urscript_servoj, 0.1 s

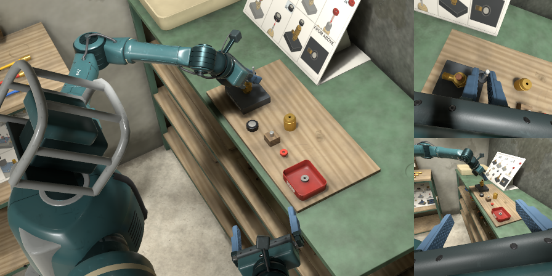R joints 20 29 15 129 -79 85 -43, 379 -160 1111, 29 94 -20, 93 -22 30, 110. L joints 76 69 -77 107 -130 65 58, 566 379 974, 67 16 -72, 23 -97 0, 16. Torso joints 368. Base. Camera 132 -912 2277, 14 65 -75, 94 -33 -11
servoj([0.3534, 0.5083, 0.2635, 2.2590, -1.3760, 1.4819, -0.7427]) # right
rq_move(0) # right
servoj([1.3348, 1.2087, -1.3458, 1.8686, -2.2765, 1.1377, 1.0169]) # left
rq_move(217) # left
set_torso([0.368])
set_base([0.000, 0.000, 0.0000])

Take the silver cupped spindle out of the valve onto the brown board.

servoj([0.3511, 0.5075, 0.2638, 2.2592, -1.3764, 1.4819, -0.7449]) # right
servoj([1.2947, 1.1147, -1.3985, 1.8535, -2.3687, 1.1047, 1.0911]) # left
rq_move(239) # left
set_base([0.000, 0.000, -0.0001])
